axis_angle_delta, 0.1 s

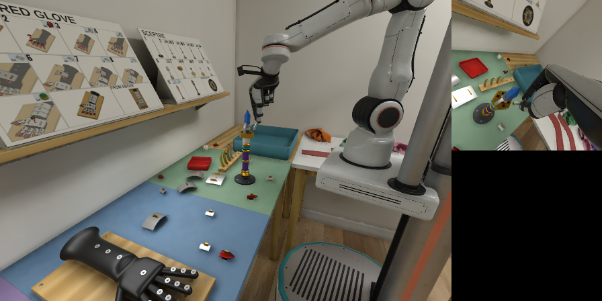R 462 120 1074, -2 -10 -99, 70 -71 6, 0, tips 22 54 176, 23 78 178, 9 64 88, -14 61 79, -31 59 72. Base. Camera 46 914 1281, 55 -75 -37, -81 -59 0

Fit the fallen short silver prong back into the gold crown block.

position: 0.0 0.0 0.0; thumb: 0.2 1.1 -0.3; index: 0.1 -1.1 -0.4; middle: 0.0 0.0 0.0; ring: 0.0 0.0 0.0; little: 0.0 0.0 0.0
base: 0.0 0.0 0.0
